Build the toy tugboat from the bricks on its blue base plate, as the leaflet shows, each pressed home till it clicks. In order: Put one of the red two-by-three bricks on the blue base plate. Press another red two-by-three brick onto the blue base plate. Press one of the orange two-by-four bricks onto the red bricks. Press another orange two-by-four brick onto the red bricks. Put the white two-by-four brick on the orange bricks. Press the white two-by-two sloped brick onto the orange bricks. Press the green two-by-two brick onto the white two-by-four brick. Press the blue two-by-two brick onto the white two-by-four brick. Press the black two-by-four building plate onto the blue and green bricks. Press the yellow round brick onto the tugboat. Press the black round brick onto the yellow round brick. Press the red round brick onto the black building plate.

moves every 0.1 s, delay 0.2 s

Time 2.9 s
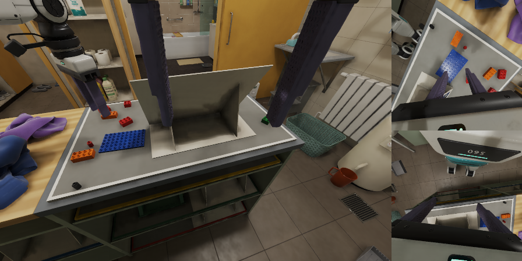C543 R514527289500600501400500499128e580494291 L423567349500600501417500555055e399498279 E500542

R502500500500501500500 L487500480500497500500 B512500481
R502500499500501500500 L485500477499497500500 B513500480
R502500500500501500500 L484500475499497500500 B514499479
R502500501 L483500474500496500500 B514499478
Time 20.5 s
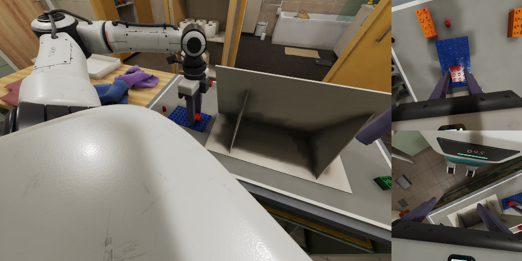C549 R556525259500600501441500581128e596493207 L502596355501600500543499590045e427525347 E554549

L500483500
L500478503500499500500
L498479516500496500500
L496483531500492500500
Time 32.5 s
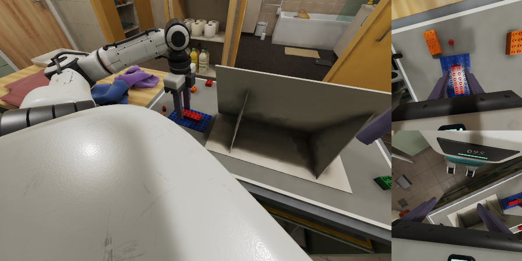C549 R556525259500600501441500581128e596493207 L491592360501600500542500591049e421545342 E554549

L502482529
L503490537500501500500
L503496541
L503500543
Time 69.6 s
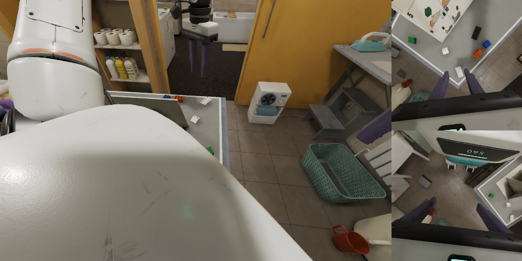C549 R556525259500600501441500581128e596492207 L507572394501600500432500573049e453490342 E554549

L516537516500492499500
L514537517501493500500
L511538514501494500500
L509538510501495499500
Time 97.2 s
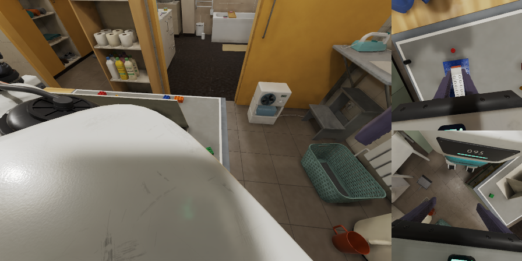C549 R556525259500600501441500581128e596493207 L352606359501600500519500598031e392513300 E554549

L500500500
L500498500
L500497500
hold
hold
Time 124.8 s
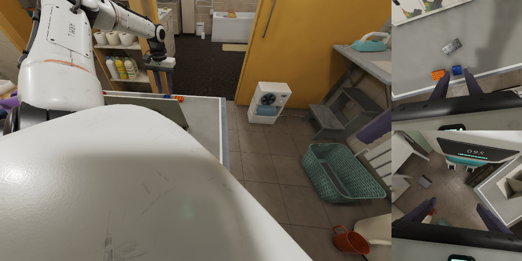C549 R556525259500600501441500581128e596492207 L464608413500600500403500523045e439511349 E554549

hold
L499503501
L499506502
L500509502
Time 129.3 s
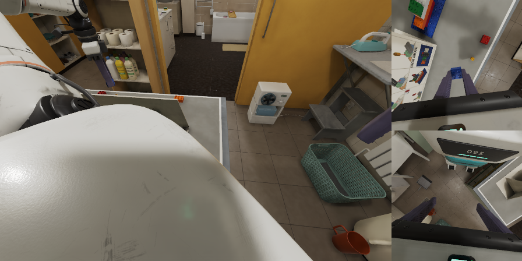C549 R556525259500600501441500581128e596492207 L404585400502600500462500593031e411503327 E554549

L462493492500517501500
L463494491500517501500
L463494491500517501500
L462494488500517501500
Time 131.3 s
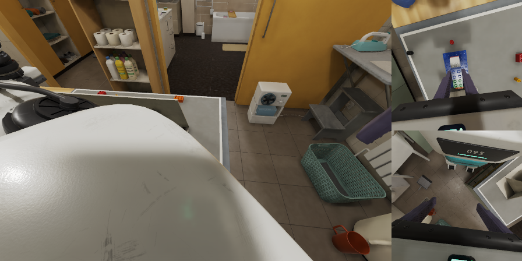C549 R556525259500600501441500581128e596492207 L360598358501600500518500598031e393507295 E554549

hold
L501501499500501500500
L502502499500502500500
L502502499
hold
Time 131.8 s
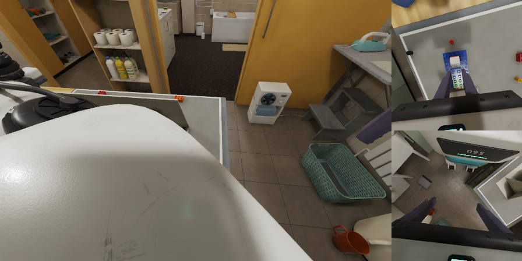C549 R556525259500600501441500581128e596492207 L360598358501600500519500598031e393507294 E554549

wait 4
L500501500
hold
L500501500
hold
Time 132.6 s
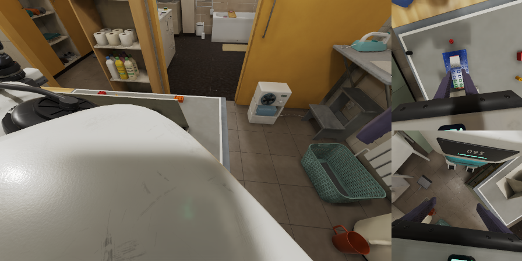C549 R556525259500600501441500581128e596492207 L360599357501600500520500598031e393507294 E554549

hold
L500501500
L500502500
L500503500
L500504500
L500506500
L500507500
L500508500
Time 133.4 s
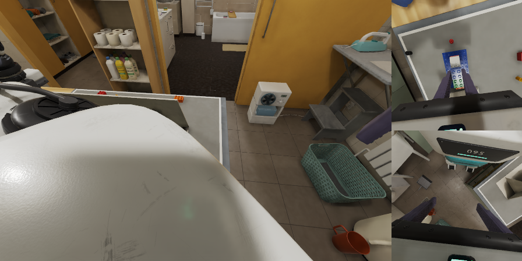C549 R556525259500600501441500581128e595492207 L360599358501600500520500598031e393507294 E554549

L500508500
hold
hold
hold
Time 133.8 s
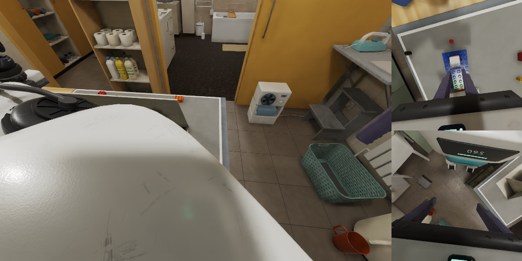C549 R556525259500600501441500581128e595492207 L360600358501600500520500598031e392508294 E554549

L500505500
L500503500
L500501500
L500499500
L500498500
L500496500
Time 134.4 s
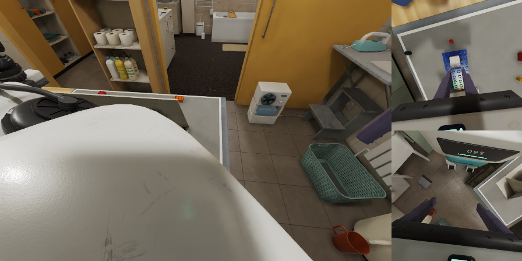C549 R556525259500600501441500581128e596492207 L360600357501600500520500598031e393507294 E554549

hold
hold
hold
L499501500
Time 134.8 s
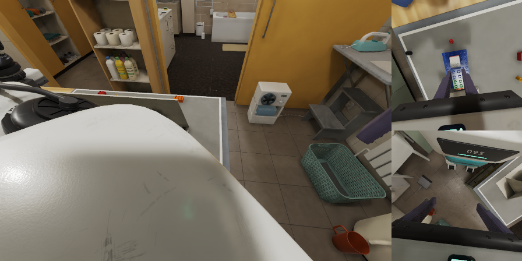C549 R556525259500600501441500581128e596492207 L360599357501600500520500598031e393507294 E554549

L500503500500500500517
hold
hold
hold
hold
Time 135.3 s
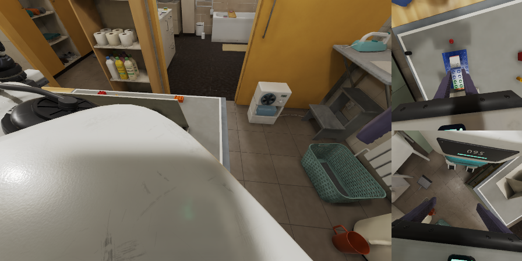C549 R556525259500600501441500581128e596492207 L360600357501600500520500598031e393507294 E554549

hold
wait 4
L500496500
L500491501e503494501
L500483501
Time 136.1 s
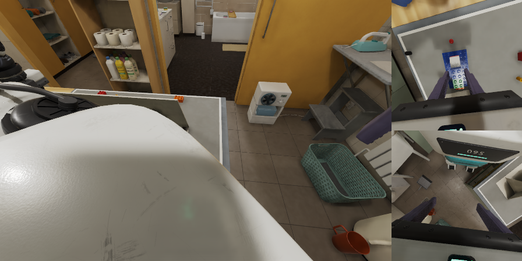C549 R556525259500600501441500581128e596492207 L360600357501600500520500598048e393507294 E554549

L501476503500499500532
L505474514500496500500
L511476527500493499500
L516484537500491499500
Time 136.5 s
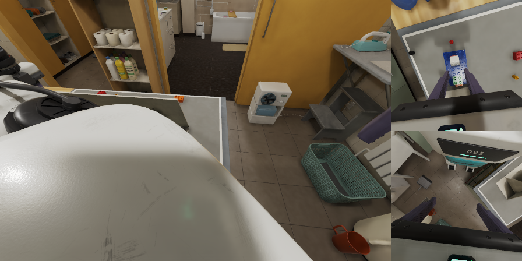C549 R556524259500600501441500581128e596492207 L360591359501600500518500598048e395503295 E554549

L517490540500490500500e512501535
L517492541500489500500
L518493541500489500500
L522496537500487500500
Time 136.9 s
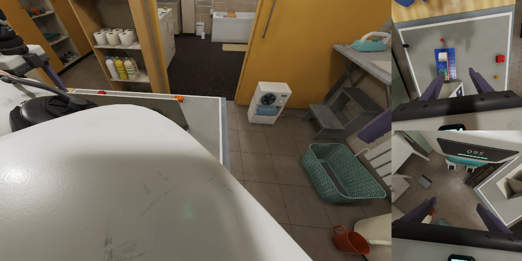C549 R556524259500600501441500581128e595492207 L367584375501600500505500600080e400503310 E554549

L526499531500484500500
L529501521501483500500e511494513
L531503512501483501500
L532505504501482500500
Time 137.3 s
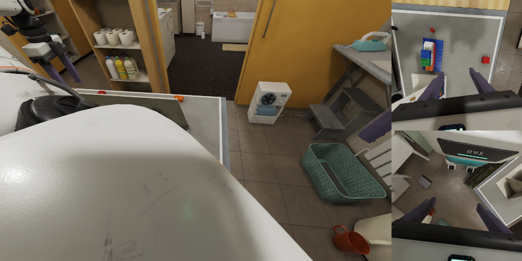C549 R556524259500600501441500581128e595492207 L376582388502600499486501599080e404506320 E554549

L532506501500482500500
L531506501500482500500
L532507501500482499500
L532507501500482499500
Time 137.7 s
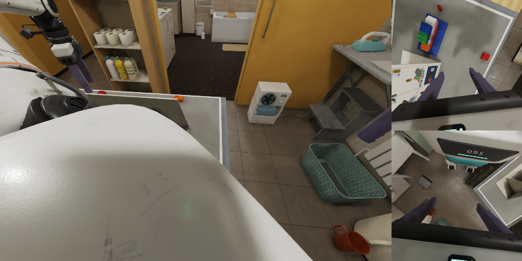C549 R556524259500600501441500581128e595492207 L389584391501600500460500592080e407500320 E554549

L532506501500482499500
L532506501500482499500e510489504
L532507501500482500500
L532507500500482500500
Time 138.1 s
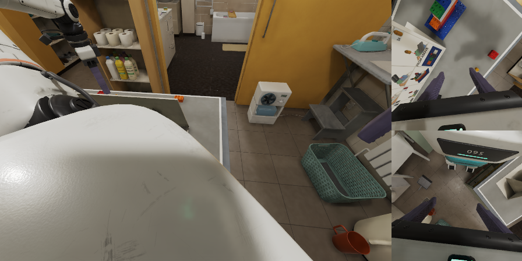C549 R556524259500600501441500581128e596492207 L405588392501600501434500575080e412495321 E554549

L533506500500482499500
L533505501500482499500
L533506501500482500500
L532507501500482500500e515494509
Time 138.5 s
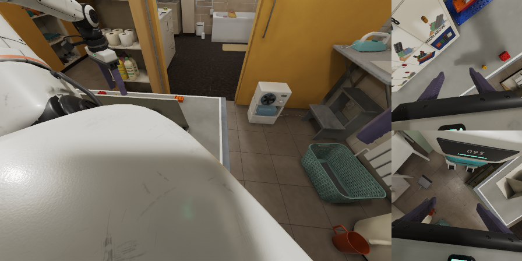C549 R556525259500600501441500581128e596492207 L419591392500600501416500554080e416492324 E554549

L532506501500482499500
L532505501500482499500
L532506501500481499500
L532506500500482500500e518495510
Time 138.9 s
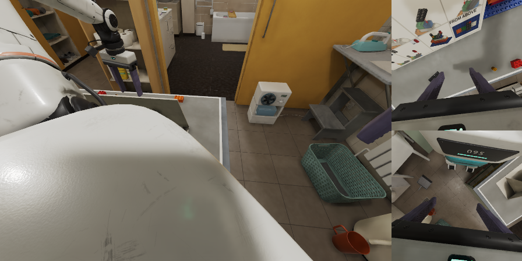C549 R556525259500600501441500581128e595492207 L434593392500600501404500530080e423490328 E554549

L533506500500482500500
L532506500500482499500
L532509501500482499500e510504510
L529517501500484500500
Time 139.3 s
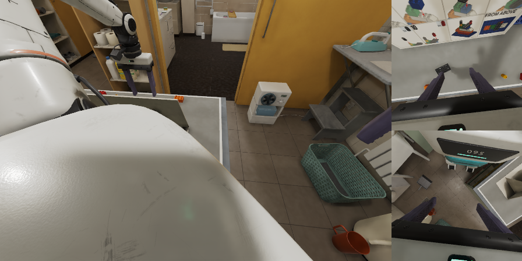C549 R556525259500600501441500581128e595492207 L448596393500600501400500502080e431488333 E554549

L525525501500486499500
L515528501500491499500
L505526500
L500519500
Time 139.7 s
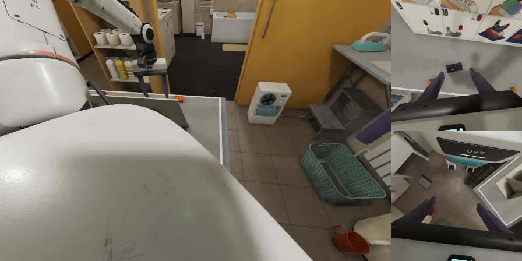C549 R556525259500600501441500581128e596492207 L460605393500600500402500479080e435493339 E554549

L500511500
L501505500501500500500
hold
hold
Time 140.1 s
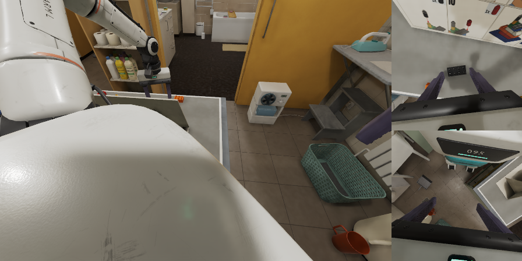C549 R556525259500600501441500581128e596492207 L460612393500600500402500478080e436496341 E554549

hold
L499502500
L498504500
L499507500
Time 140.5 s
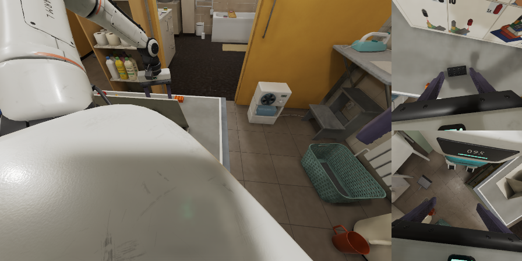C549 R556525259500600501441500581128e596492207 L460612393500600501402500478080e436496341 E554549

L500508501
L500508501
L500507500
L500506500
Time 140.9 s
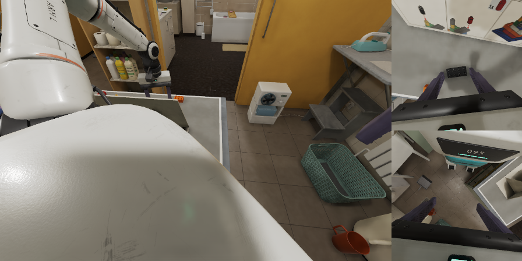C549 R556525259500600501441500581128e596492207 L460616393500600501402500478080e435499342 E554549

L500504500
L500502500
hold
L500500500500500500460
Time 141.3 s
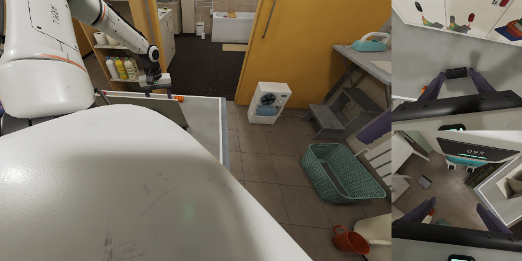C549 R556525259500600501441500581128e596492207 L460617393500600501402500478080e435500343 E554549

L500500500500500500460
L500500500500500500460
hold
L500500500500500500460
L500500500500500500490
L500500500500500500490
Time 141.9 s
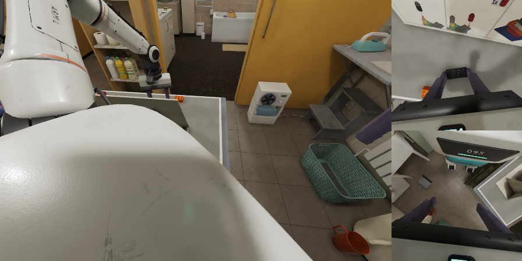C549 R556525259500600501441500581128e596492207 L460617393500600501402500478063e435500343 E554549

L500500500500500500490
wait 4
L500497500
L500492500
L500483500e501489494
L499475500
L495468500500503500500
L490464499499506500500
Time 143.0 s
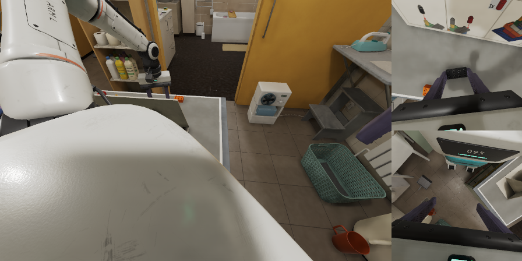C549 R556525259500600501441500581128e596492207 L460612393500600501402500478063e435495340 E554549

L481469499499511500500e488487484
L473479499500515500500
L469488500500517500500
L468493500500517501500
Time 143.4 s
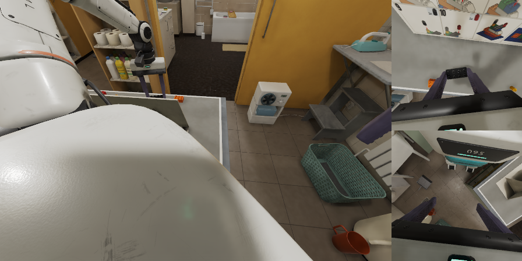C549 R556525259500600501441500581128e596492207 L455599393500600501401500487063e432490335 E554549

L468494500500517501500
L469494499500518501500
L469495499500518501500e488503492
L469495499499517501500
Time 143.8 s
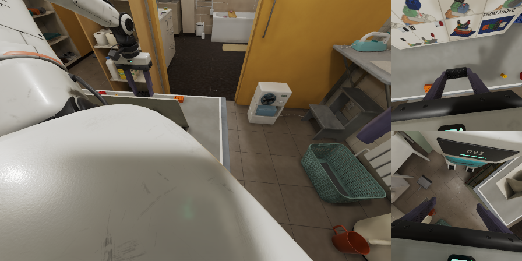C549 R556525259500600501441500581128e596492207 L441595393501600501401501513063e423491329 E554549

L469494500500517500500
L468494500500518500500
L468494499500518501500
L469495499500517501500
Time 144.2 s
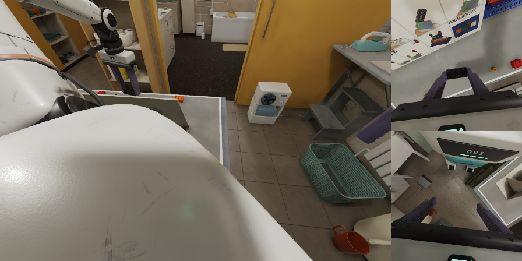C549 R556525259500600501441500581128e596492207 L428592392501600501408501539063e417493325 E554549

L468494499500517500500e492504494
L468494500500518500500
L468494500500518501500
L469494500500517501500
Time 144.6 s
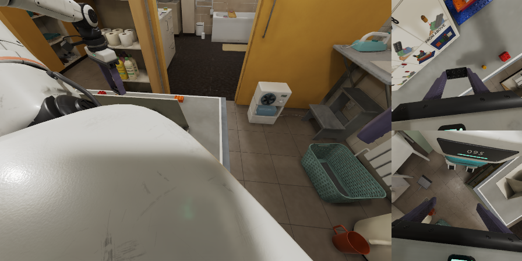C549 R556525259500600501441500581128e596492207 L414590392501600501422501562063e412495322 E554549

L469494500500517501500
L469494499500517501500
L469494499500518500500
L469494499500518500500
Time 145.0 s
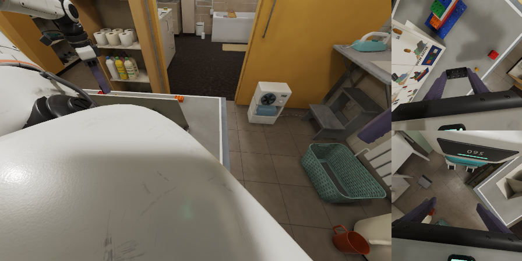C549 R556525259500600501441500581128e596492207 L398587392501600500444500583063e408500320 E554549

L469494500500517501500
L469494500500517501500
L469495499500518500500
L469495497501518500500
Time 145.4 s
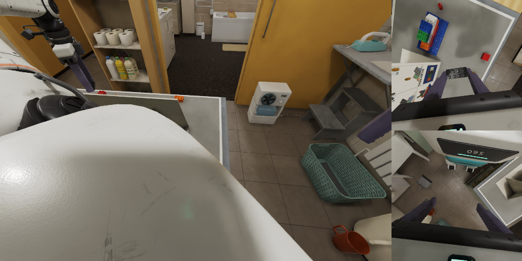C549 R556525259500600501441500581128e596492207 L386584392501600500464500593063e406504321 E554549

L469496491501517501500e497506499
L470498482500517501500
L476501472500514501500
L482504464500511500500
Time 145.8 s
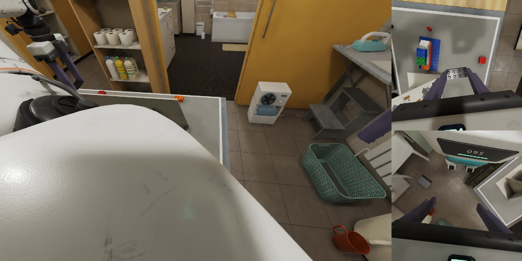C549 R556524259500600501441500581128e596492207 L373582390502600500490500600063e404509322 E554549

L485505459500509500500
L488506458500508500500e488487462
L489508458499507500500
L490511461499506500500
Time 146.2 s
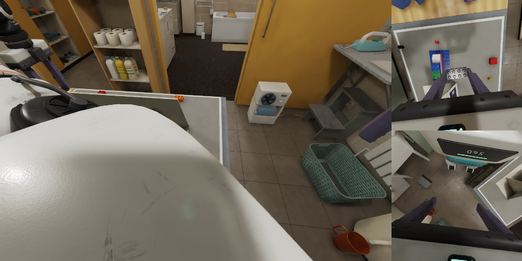C549 R556524259500600501441500581128e595492207 L363584373501600501510499599063e397504304 E554549

L493516472499504500500
L496518485500503500500
L498516494
L500511499
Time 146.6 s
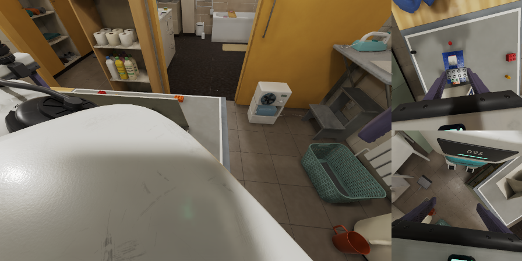C549 R556524259500600501441500581128e595492207 L360590359501600500518500598063e394504294 E554549

L501505500
hold
hold
hold
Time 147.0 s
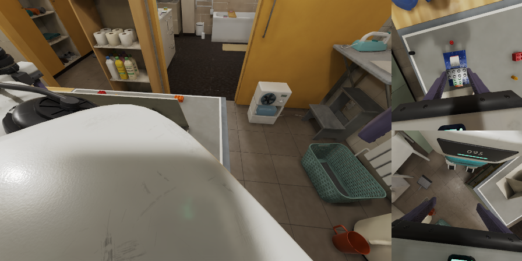C549 R556524259500600501441500581128e595492207 L360594358501600500519500598063e393505293 E554549

L500502499
L500504499
L500503499
hold
hold
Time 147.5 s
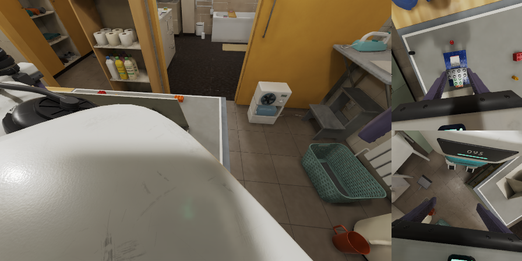C549 R556524259500600501441500581128e595492207 L360594358501600500519500598063e393506293 E554549

L500501499
L501501499
L501501500
L500501500
hold
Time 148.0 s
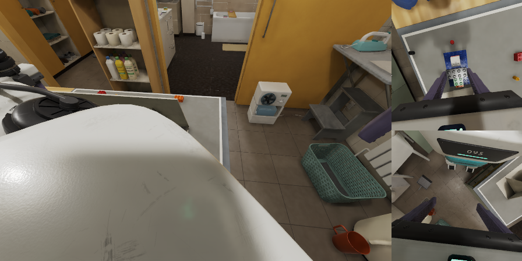C549 R556524259500600501441500581128e595492207 L360595357501600500519500598063e393506293 E554549

L500501500
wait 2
L500502500
L500503500
L500504500
L500505500
L501507500
L501508500
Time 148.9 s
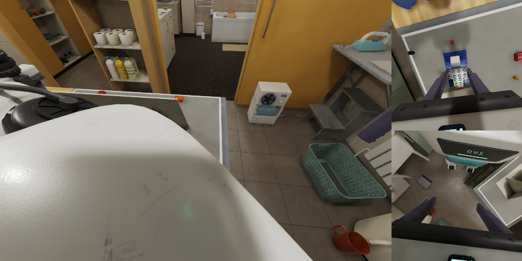C549 R556524259500600501441500581128e595492207 L359595357501600501519499598063e393506293 E554549

L500508500499500499500
L500508500
hold
hold
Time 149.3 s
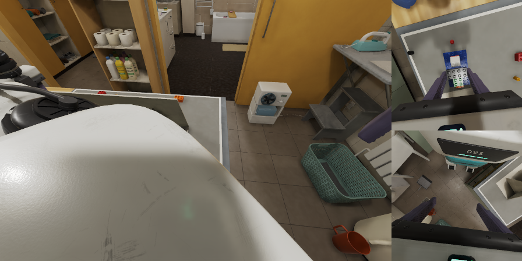C549 R556524259500600501441499581128e595492207 L359596358501600500519500598063e392507294 E554549

L500506500
L500504500
L500503500
L500501500
L500500500
L500498500
hold
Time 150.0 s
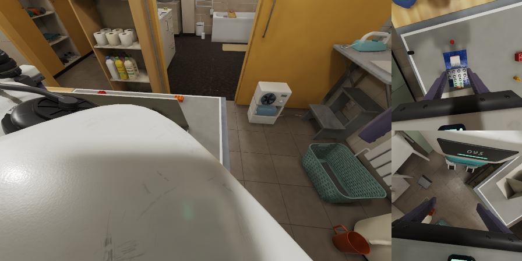C549 R556524259500600501441500581128e595492207 L360596357501600500519500598063e393507293 E554549

hold
hold
L500501500
L500502501500500500514
hold
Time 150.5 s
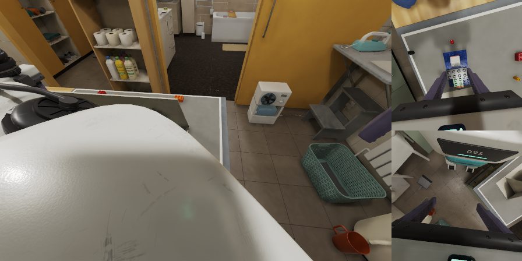C549 R556524259500600501441500581128e595492207 L360596357501600500519500598063e393506293 E554549

L500501500
hold
hold
hold
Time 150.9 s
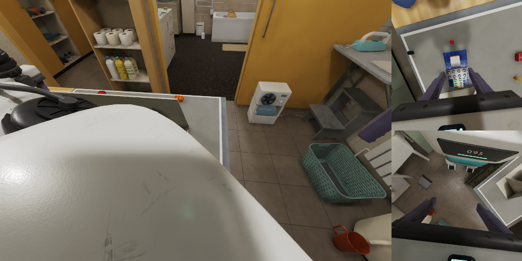C549 R556524259500600501441500581128e595492207 L360596357501600500519500598077e393507293 E554549

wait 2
L500496500
L500491500e502493500
L500483500
L500475501500500500460
